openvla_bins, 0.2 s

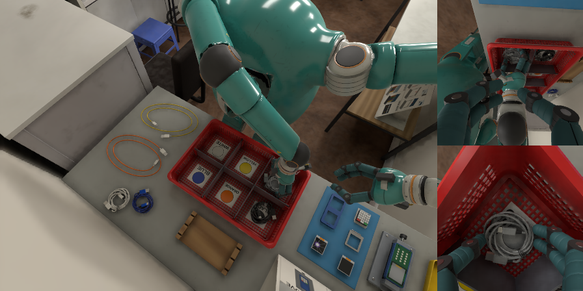R 210 130 804, 2 46 89, 19 87 -45, 65, tips 0 -42 146, 12 39 146, -12 41 146. L 322 96 596, -53 3 85, -56 74 -37, 19, tips 0 19 145, 12 -18 146, -12 -18 146. Base. Camera 1620, -1 -45 -89

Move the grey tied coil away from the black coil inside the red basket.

128 128 128 128 128 128 102 128 124 128 128 131 129 128 132 129 128 128 128 128 128 128 39 128 128 128 128 128 128 128 128 128 128 128 128
